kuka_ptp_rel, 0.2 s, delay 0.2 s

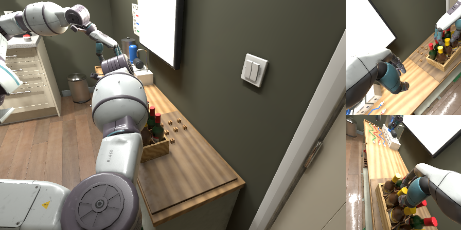R joints 123 16 -76 110 -109 69 -149, 608 248 963, 4 5 -100, 42 91 6, 20, tips 21 36 153, 30 81 155, 6 72 154. L joints 95 116 -40 127 102 -62 19, 492 520 1066, 1 0 -100, -100 2 -1, 32, tips 21 -31 153, 30 -84 155, 6 -84 154. Torso joints 282. Base. Camera 636 -504 1397, 16 83 -54, 99 -17 4

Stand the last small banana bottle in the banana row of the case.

R: PTP_REL {A1 0.17, A2 -0.03, A3 0.15, A4 -0.04, A5 0.21, A6 0.13, A7 -0.02}
R: GRIP(33.3)
R: SET_thumb({thumb_x -0.1, thumb_y 1.0, thumb_z 0.0})
R: SET_index({index_x 0.0, index_y -1.5, index_z 0.0})
L: GRIP(32.6)
